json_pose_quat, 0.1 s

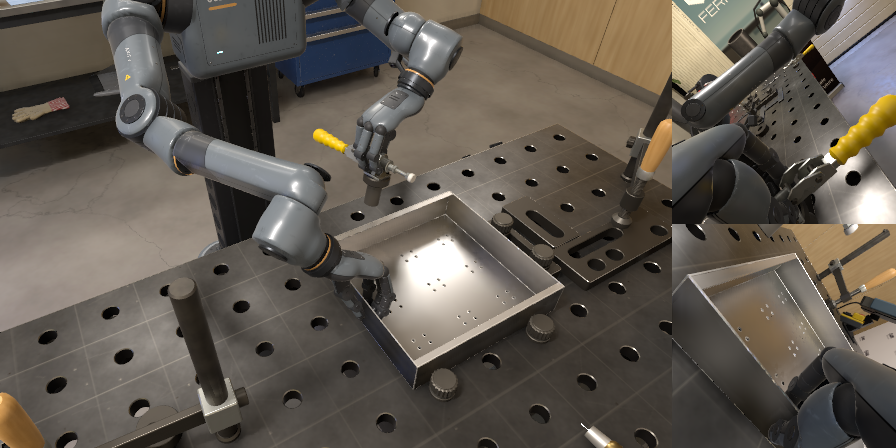R 737 -88 39, 31 1 -95, 0 100 1, 0, tips 17 40 123, 24 53 125, 6 54 124, -13 54 121. L 537 53 163, 8 -16 -98, -18 97 -18, 7, tips 16 -38 122, 25 -58 125, 6 -65 123, -14 -61 120. Camera 1157 -381 691, -64 37 -67, 50 87 0
{"right": {"position": [0.737, -0.088, 0.039], "rotation": [0.157, 0.001, 0.988, 0.003], "gripper": 0.000, "thumb": [0.017, 0.040, 0.123], "index": [0.024, 0.053, 0.125], "middle": [0.006, 0.054, 0.124], "ring": [-0.013, 0.054, 0.121]}, "left": {"position": [0.537, 0.053, 0.163], "rotation": [0.032, -0.094, 0.991, -0.086], "gripper": 0.007, "thumb": [0.016, -0.038, 0.122], "index": [0.025, -0.058, 0.125], "middle": [0.006, -0.065, 0.123], "ring": [-0.014, -0.061, 0.120]}}

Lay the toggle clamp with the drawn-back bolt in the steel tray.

{"right": {"position": [0.737, -0.088, 0.040], "rotation": [0.158, 0.003, 0.987, 0.003], "thumb": [0.024, 0.075, 0.104], "index": [0.022, 0.029, 0.113], "middle": [0.006, 0.044, 0.119], "ring": [-0.012, 0.047, 0.119]}, "left": {"position": [0.572, 0.055, 0.166], "rotation": [0.051, -0.150, 0.978, -0.137], "gripper": 0.000, "thumb": [0.022, -0.070, 0.105], "index": [0.023, -0.036, 0.115], "middle": [0.006, -0.058, 0.121], "ring": [-0.014, -0.057, 0.119]}}
